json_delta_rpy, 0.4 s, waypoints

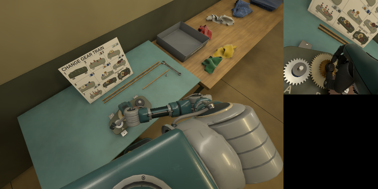R 350 -21 910, 0 0 -100, 99 11 0, 14, tips 16 27 107, 18 68 108, 7 43 71, -10 41 61, -22 40 55. Base. Camera 108 -30 1615, 40 -19 -90, -43 -90 0

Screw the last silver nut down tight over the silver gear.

{"arm": {"position": {"x": 3.4, "y": -6.9, "z": 12.9}, "rotation": {"roll": 0.0, "pitch": 0.0, "yaw": -0.2}, "thumb": {"thumb_x": 0.7, "thumb_y": 0.2, "thumb_z": 0.0}, "index": {"index_x": 0.0, "index_y": -0.2, "index_z": -0.1}, "middle": {"middle_x": 0.0, "middle_y": 0.0, "middle_z": 2.6}, "ring": {"ring_x": 0.0, "ring_y": 0.7, "ring_z": 3.9}, "little": {"little_x": 0.2, "little_y": -0.4, "little_z": 4.9}}, "base": {"forward": -0.1, "left": -0.1, "turn_left": 0.0}}
